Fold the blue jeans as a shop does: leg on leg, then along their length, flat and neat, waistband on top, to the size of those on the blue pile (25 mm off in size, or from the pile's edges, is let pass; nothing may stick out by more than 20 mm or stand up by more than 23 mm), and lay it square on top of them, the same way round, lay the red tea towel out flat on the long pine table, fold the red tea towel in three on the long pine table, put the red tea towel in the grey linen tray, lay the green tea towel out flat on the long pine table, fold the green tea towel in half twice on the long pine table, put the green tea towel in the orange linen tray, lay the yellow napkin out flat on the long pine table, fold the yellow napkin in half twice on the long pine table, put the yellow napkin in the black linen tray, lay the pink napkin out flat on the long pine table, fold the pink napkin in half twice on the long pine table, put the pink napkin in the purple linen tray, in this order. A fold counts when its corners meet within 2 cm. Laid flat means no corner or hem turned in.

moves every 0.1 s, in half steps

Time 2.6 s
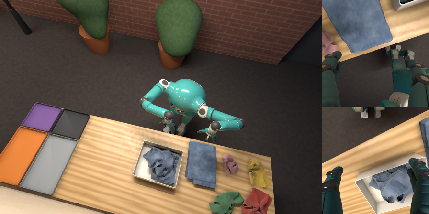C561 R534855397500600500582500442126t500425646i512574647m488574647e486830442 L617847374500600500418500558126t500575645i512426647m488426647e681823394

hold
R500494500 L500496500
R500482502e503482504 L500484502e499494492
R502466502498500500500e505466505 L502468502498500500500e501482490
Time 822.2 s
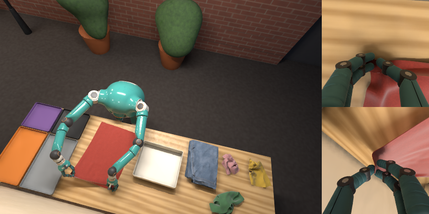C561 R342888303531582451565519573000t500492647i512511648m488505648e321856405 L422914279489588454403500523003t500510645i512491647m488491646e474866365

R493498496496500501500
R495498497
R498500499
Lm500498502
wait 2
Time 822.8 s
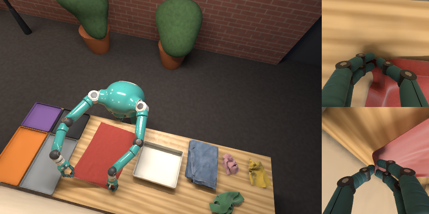C561 R341888303530581450565521573000t500492647i512511648m488505649e321856405 L422914279489588454403500523002t500510645i512491647m488491647e474866365

hold
Lm500497501
L502500500
R502498500 L502492500
R506498499 L502480501
R508500498 L499466506m500499500
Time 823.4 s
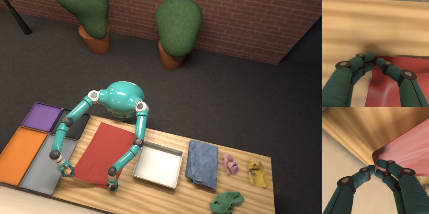C561 R341888302530581450565521573000t500492647i512511648m488505648e321856405 L423912279489588455403500523003t500510645i512491647m488489648e475865365

L498464511496500501500m500501499
R502500500 L497470513494500501500
L494476518492500502500
L488478526490500502500
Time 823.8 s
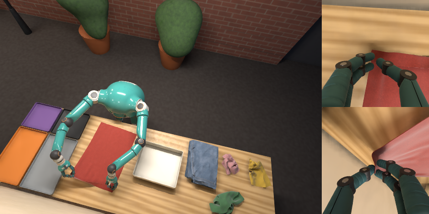C561 R342888302530581450565521573000t500492647i512511648m488505648e321856405 L422905282488586451403500523003t500510645i512491647m488490647e480863364

L482482535492500502500
L479484542492500502500
L479488540492500502500
L485494532494500501500
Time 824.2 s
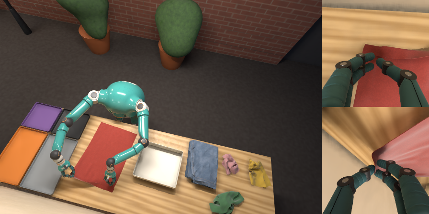C561 R342888302530581450565521573000t500492647i512511648m488505648e321856405 L418901290487583445403500523003t500510645i512491647m488490647e486863365

L489498521
hold
hold
hold
